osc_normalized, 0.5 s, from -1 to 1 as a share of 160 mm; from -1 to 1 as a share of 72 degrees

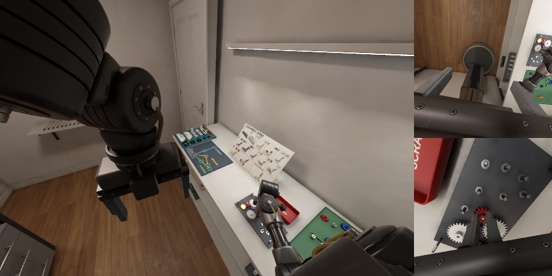R 384 -449 35, 0 0 -100, -74 67 0, 13. L 317 -1 537, 0 0 -100, 0 -100 0, 110. Base. Head -23 34. Camera 132 -35 799, 76 -32 -57, -39 -92 0

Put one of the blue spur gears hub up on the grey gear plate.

[-0.002, 0.000, 0.022, 0.000, 0.000, 0.000, 0.50, 0.000, 0.000, 0.000, 0.000, 0.000, 0.000, -1.00, 0.000, 0.000, 0.000, 0.000, 0.000]
